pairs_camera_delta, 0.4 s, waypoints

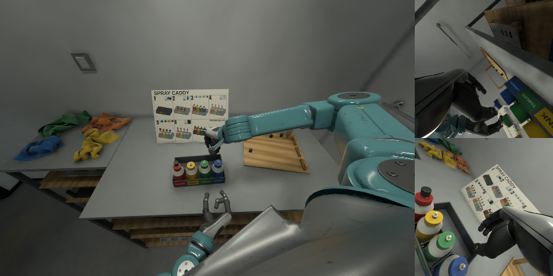R 22 44 601, -3 68 73, -46 -66 59, 29, tips 15 25 124, 24 68 125, 7 69 125. L 27 207 507, -15 -63 76, -99 11 -11, 23, tips 15 -20 124, 15 -74 125, 6 -44 74. Base. Head -32 45. Camera 616, 0 -71 -70

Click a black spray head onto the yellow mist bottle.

R: position x=+92 y=-22 z=+42 rotation rx=+0.8 ry=-0.3 rz=+0.6 grip=+1 thumb thumb_x=+0 thumb_y=+0 thumb_z=+0 index index_x=+0 index_y=+0 index_z=+0 middle middle_x=+0 middle_y=+0 middle_z=+0 | L: position x=+0 y=+0 z=+0 rotation rx=+0.3 ry=+0.6 rz=+0.2 grip=+1 thumb thumb_x=+0 thumb_y=+0 thumb_z=+0 index index_x=+0 index_y=+1 index_z=+0 middle middle_x=+0 middle_y=+0 middle_z=+0 | head pan=-0.2 tilt=-0.1
